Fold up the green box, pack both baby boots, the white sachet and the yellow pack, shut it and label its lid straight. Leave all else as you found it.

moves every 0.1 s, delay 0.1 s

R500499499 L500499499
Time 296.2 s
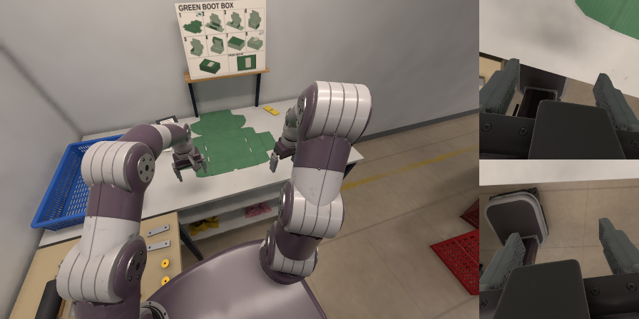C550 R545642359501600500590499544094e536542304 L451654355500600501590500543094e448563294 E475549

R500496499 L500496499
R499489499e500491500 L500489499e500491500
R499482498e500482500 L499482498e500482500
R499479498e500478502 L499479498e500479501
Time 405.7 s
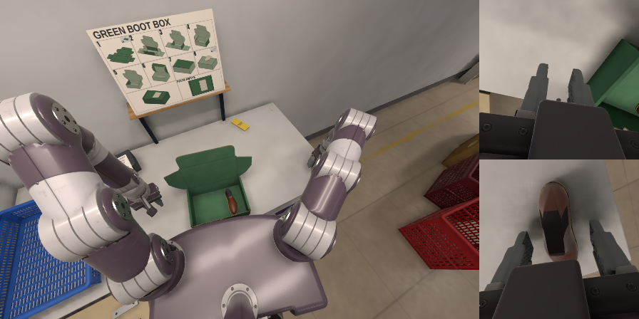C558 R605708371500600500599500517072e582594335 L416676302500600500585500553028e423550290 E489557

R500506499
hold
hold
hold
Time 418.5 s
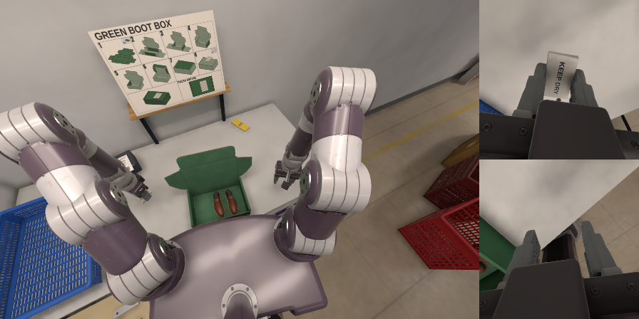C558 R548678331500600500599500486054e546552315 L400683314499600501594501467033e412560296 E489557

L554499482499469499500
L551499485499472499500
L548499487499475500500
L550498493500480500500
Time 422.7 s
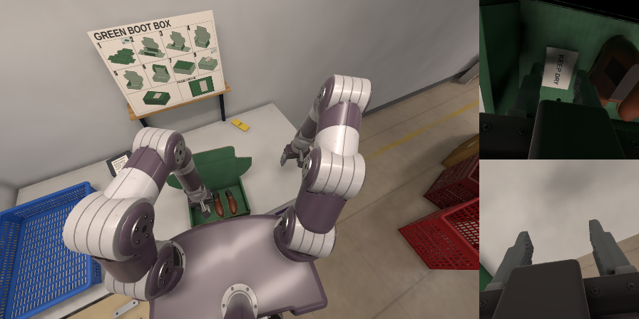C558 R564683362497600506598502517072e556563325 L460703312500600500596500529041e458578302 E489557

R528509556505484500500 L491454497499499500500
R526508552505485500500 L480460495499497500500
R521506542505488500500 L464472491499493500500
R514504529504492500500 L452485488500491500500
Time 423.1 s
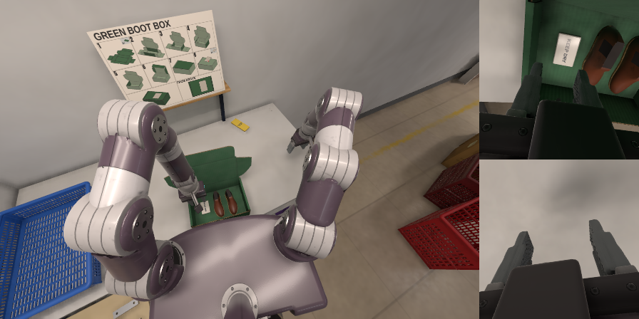C558 R575688385494599510592501539072e562577334 L454684311501600500595499531041e454559300 E489557

R506501514503496500500 L446491487500490501500
L445492486500490501500
R500498500 L448493486499490501500
L451494487500491501500
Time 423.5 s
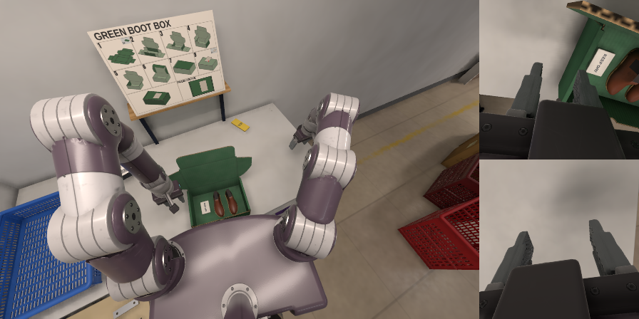C558 R578689391493599512590501544072e565583337 L432679307501600500589499545041e437553295 E489557

L462497488500493501500
L473499490499495501500
L486501493499497501500
L495501496
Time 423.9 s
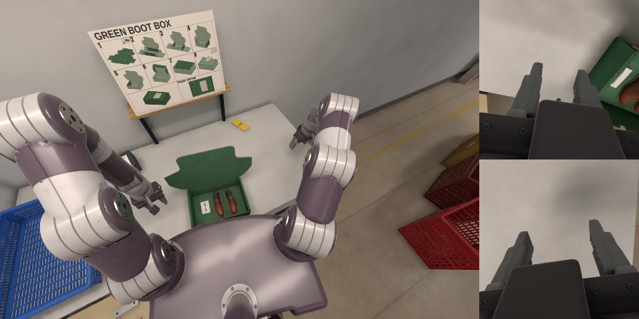C558 R578688391493599513590500544072e565582337 L418677304501600500585499553041e425551291 E489557

hold
hold
hold
hold
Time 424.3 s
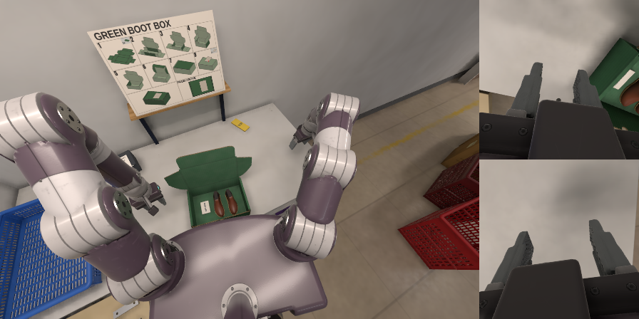C558 R578688391493599513590500544072e565582337 L417677303500600500585500553041e423551291 E489557

R498498499
hold
hold
hold
B502499504
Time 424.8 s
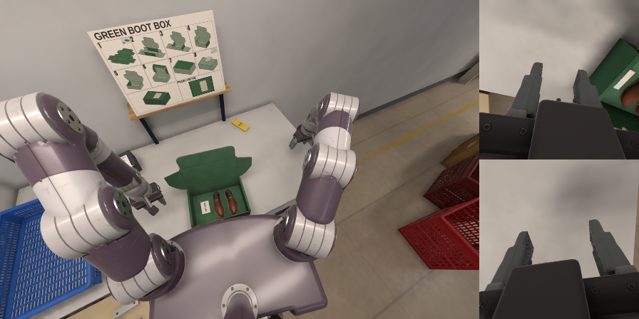C558 R578688391493599513590500544072e565582337 L417677303500600500585500553041e423551292 E489557

B506497515
B513494531
B519491547
B524488559
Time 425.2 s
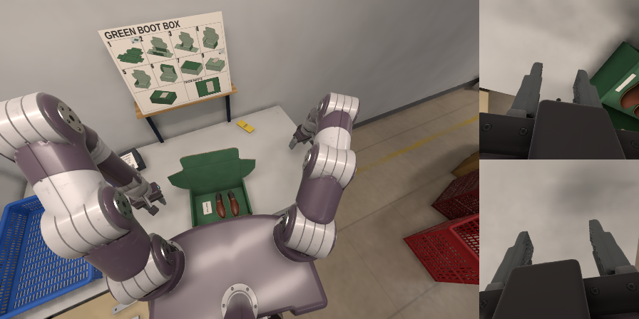C558 R578688391493599513590500544072e566582336 L417677304500600500585500553041e424551293 E489557

B527487567
B529487570
B529487570
B526488564
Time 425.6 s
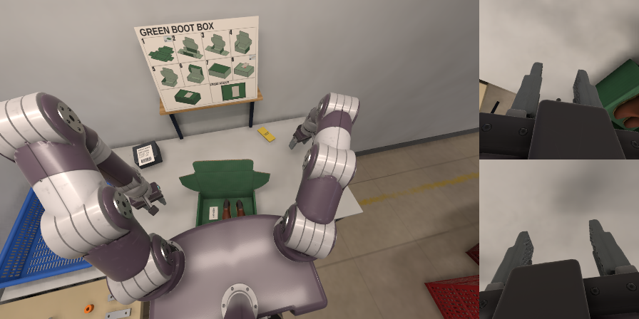C558 R578688391493599513590500544072e567582333 L417677303500600500585500553041e424551292 E489557

B521490552
B516492540
B509495524
hold
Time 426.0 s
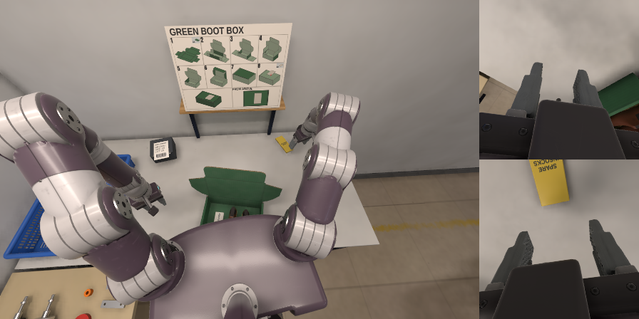C559 R578688390494599512590500544072e566582334 L417677303500600500585500553041e424551291 E489557

hold
hold
hold
hold
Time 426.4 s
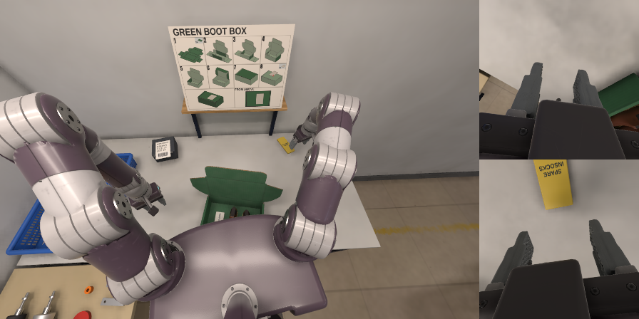C558 R578688391493599513590500544072e565582337 L417677303500600500585500553041e423551292 E489557

hold
hold
hold
R494507509502500501500
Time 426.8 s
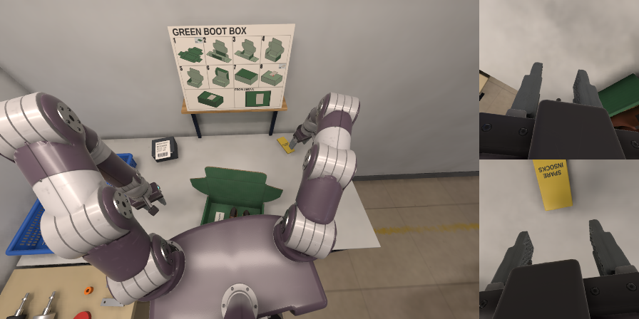C558 R578688391493599513590500544072e565582336 L417677303500600500585500553041e423551291 E489557

R488517522503500501500
R483528532505499502500
R482533536506499502500
R486536527505500502500
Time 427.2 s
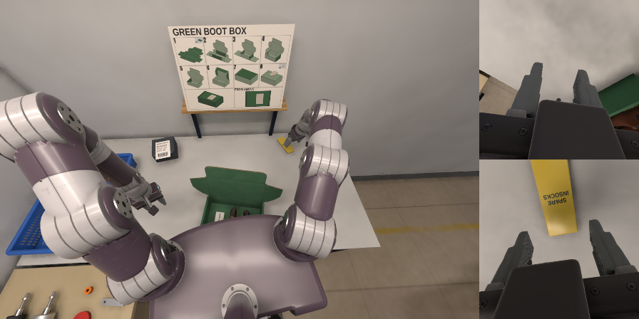C558 R573697401491598517589501545072e563591341 L417677303500600500585500553041e424551292 E489557

R492533516
R496524507
R498515503
R499507501
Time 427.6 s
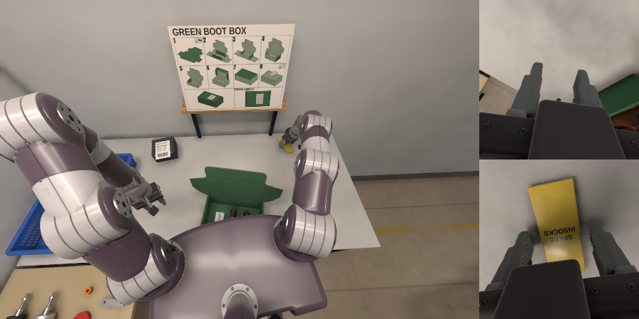C558 R569709407490598520590501545072e561608344 L417677303500600500585500553041e423551291 E489557

hold
hold
hold
hold
R500501500500499500460
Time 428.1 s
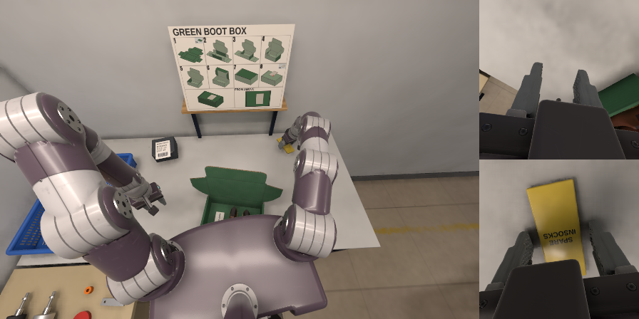C558 R569710408490597520590500544071e561609345 L417677303500600500585500553041e424551292 E489557

R500501500500499500460
R499501499500500501460
R499501499500500501490
R499501499500500501490
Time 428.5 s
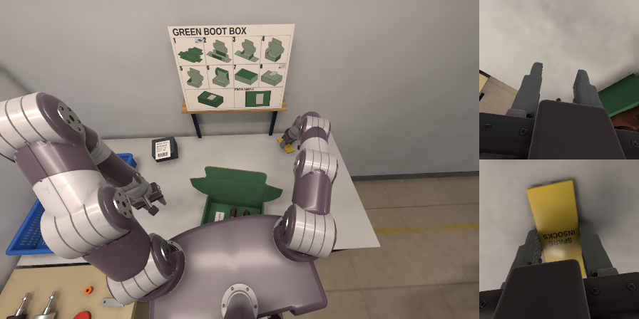C558 R570710408491597520590499545048e561610345 L417677303500600500585500553041e423551292 E489557

R499501499500500501490
hold
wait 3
R500490496
R502477494500500500500
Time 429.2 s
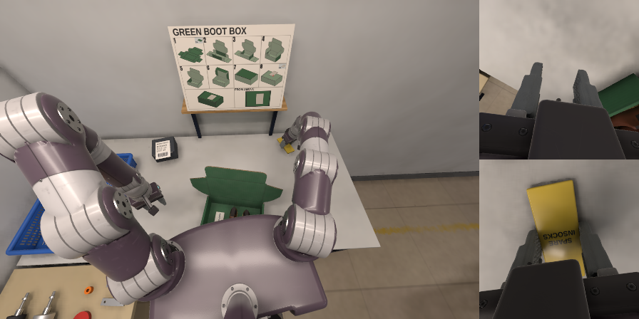C558 R570710408490597520590500544048e561610345 L417677303500600500585500553041e424551292 E489557

R504462492
R504454489
R504450489
R504452489
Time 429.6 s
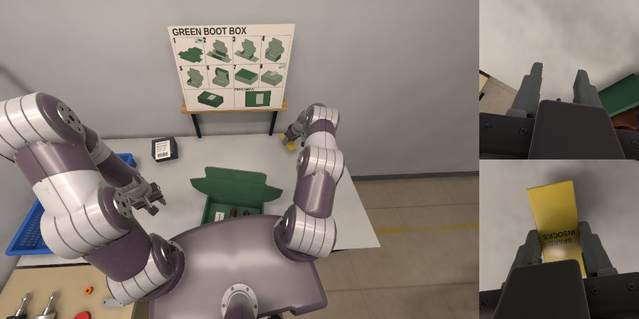C558 R571697404490597521590499544048e562595342 L417677303500600500585500553041e423551291 E489557

R504461491
R503473494
R502485497
hold
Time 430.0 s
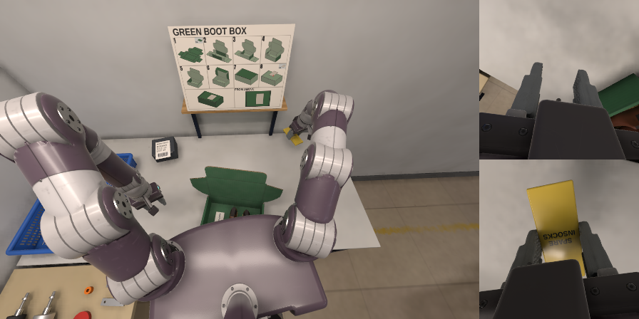C558 R572682402490597521590499544048e562582338 L417677303500600500585500553041e424551292 E489557

hold
hold
B497501497
B488504489
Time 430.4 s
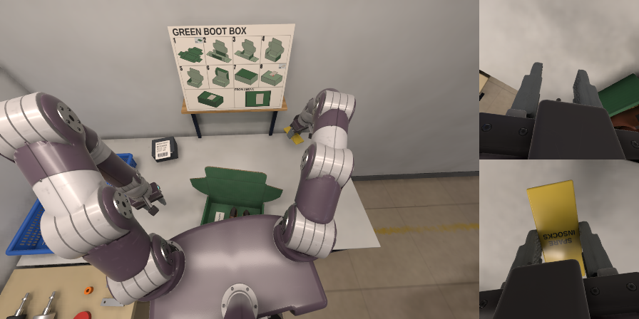C558 R573680401490597520590500544048e562581337 L417677303500600500585500553041e423551291 E489557

B475510477
B463515465
B453519456
R499496496 B446522449
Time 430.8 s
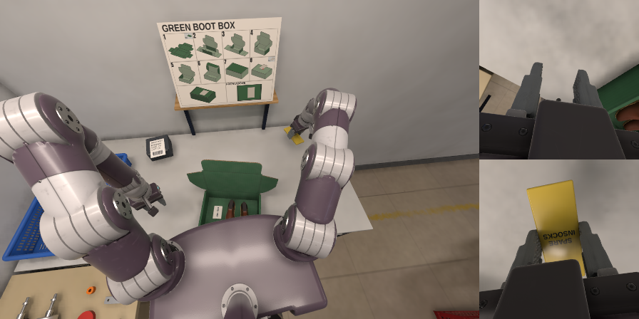C559 R573681400490598520590500544048e561580339 L417677302500600500585500553041e423551291 E489557

B442524446
B442524445
B445523448
B452520454
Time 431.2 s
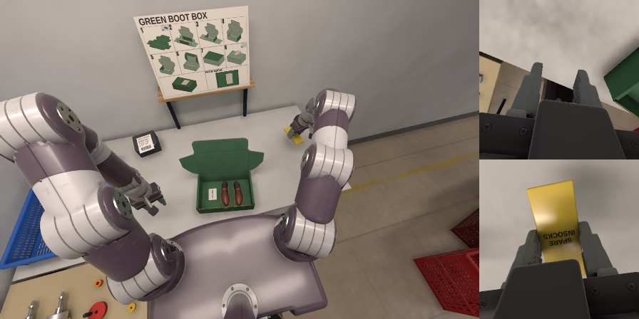C558 R573680401490597520590500544048e560581342 L417677303500600500585500553041e423551294 E489557

B460516462
B472511473
B485505486
hold
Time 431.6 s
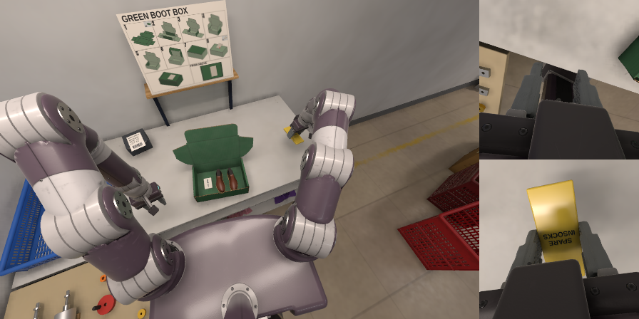C558 R573680402490597521590500544048e562581341 L417677304500600500585500553041e423551294 E489557

hold
hold
hold
hold
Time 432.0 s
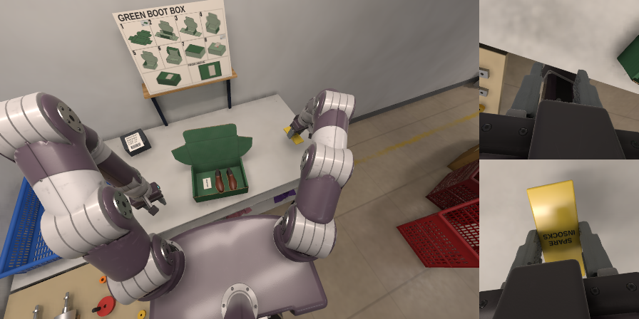C558 R573681401490598520590500544048e562581337 L417677303500600499585500553041e423551291 E489557

hold
hold
hold
R490499490
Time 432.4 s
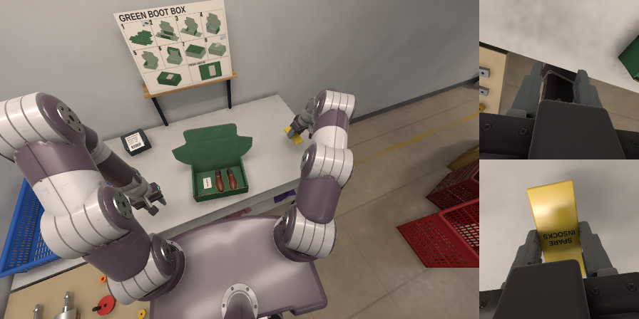C558 R573680401490597520590500544048e562581337 L417677303500600500585500553041e423551292 E489557

R479499478
R467497467
R459498460
R455499456
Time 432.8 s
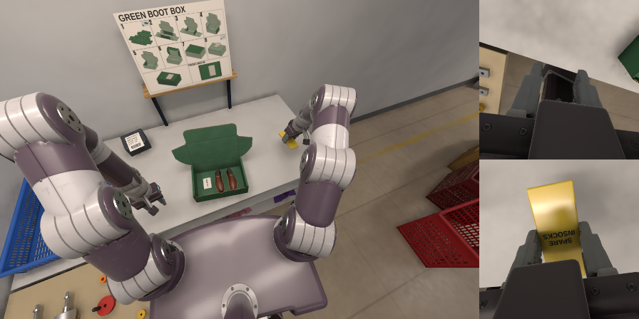C558 R563680391491597521590499544048e558574334 L417677303500600500585500553041e423551291 E489557

R454499454
R453499454
R453499454
R453499454
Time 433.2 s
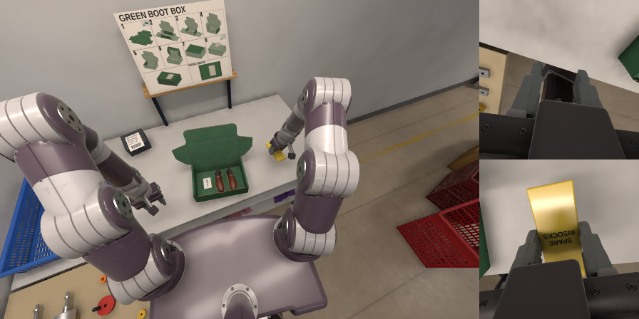C558 R543680373491597521590499544048e547565327 L417677303500600500585500553041e424551292 E489557

R453499454
R453499454499499501500
R453499454
R454499455
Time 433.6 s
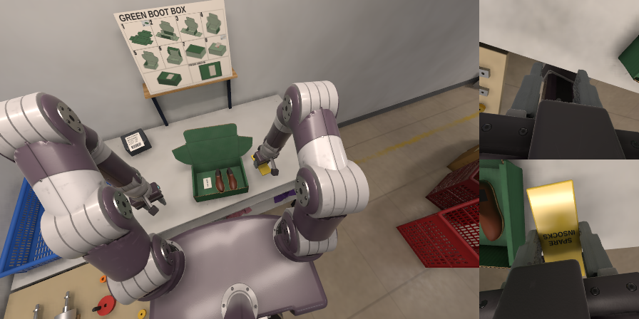C558 R524680354491597521589499545048e535560316 L418677303500600500585500553041e424551292 E489557

R453500455
R452500457
R449499460499501501500
R444498472499503501500
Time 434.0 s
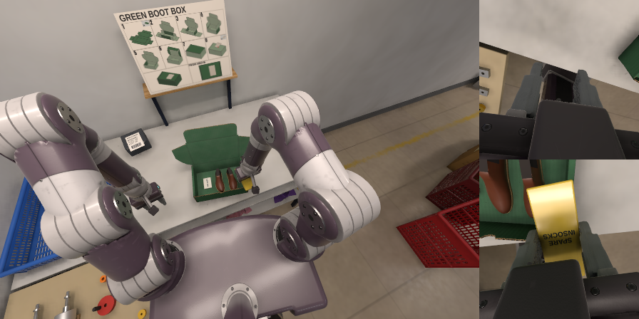C558 R504681335491597521590499544048e523559305 L418677304500600500585500553041e424551292 E489557

R441499486499505501500
R446500501499506502500
R453499511500507502500
R459498516500507502500
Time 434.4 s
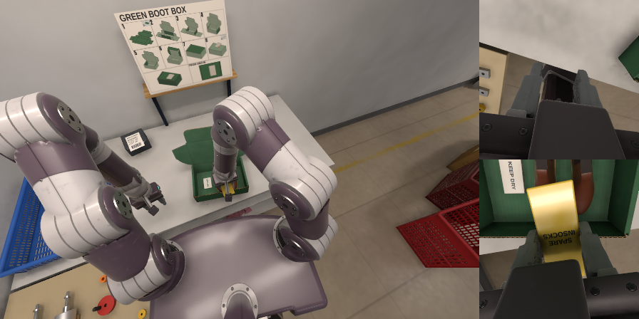C558 R483680331493598521593499537048e503557305 L418677304500600500585500553041e424551292 E489557

R462499517501507501500
R462499518501506501500
R463498517500506501500
R468498515500506502500
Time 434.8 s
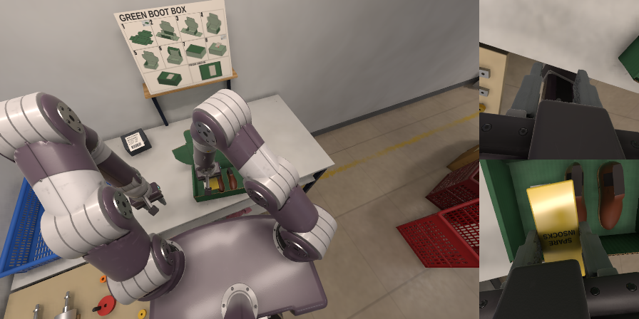C558 R467681338495598522596499528048e493560307 L418677303500600500585500553041e424551292 E489557

R474499513500505502500
R484499508500503501500
hold
hold
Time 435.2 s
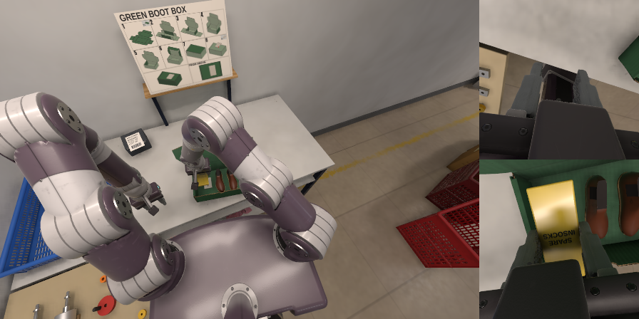C558 R458680342496598521598500521048e490565307 L418677303500600500585500553041e424551292 E489557

hold
hold
hold
R502500500
hold
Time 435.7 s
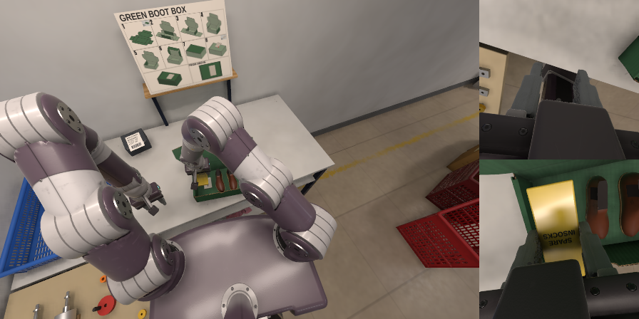C558 R458680342495598522598500522048e489565307 L418677303500600500585500553041e424551292 E489557

R502499499
hold
hold
R502513500
R502527501
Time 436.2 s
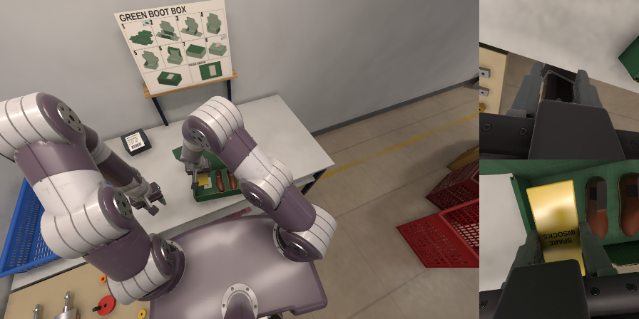C558 R458680342495598522598500522048e489565307 L418677303500600500585500553041e424551292 E489557

R502538501
R502543501
R502542501
R501535501
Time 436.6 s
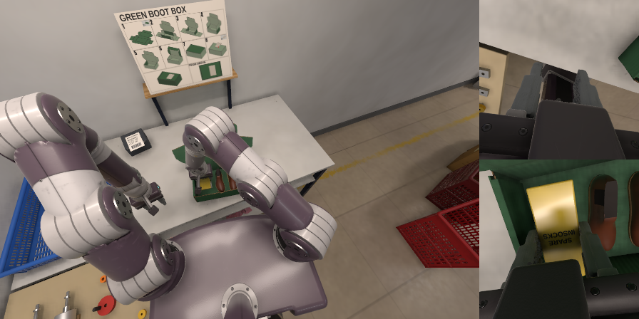C558 R458696343496598521598499522048e484576312 L418677303500600500585500553041e424551292 E489557

R501524500
R501515500
R500507500
hold
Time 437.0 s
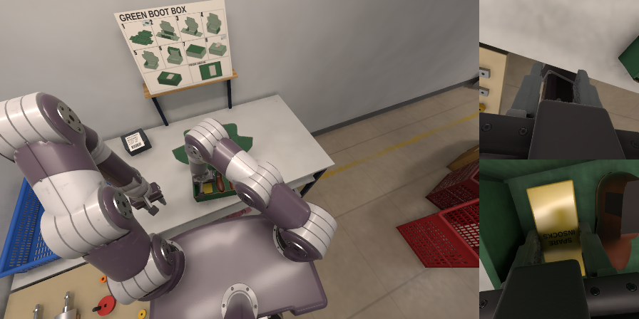C558 R459707343495598522598500522048e482586314 L418677303500600500585500553041e424551292 E489557

hold
hold
R501500499500500501514
R501500499500500501508
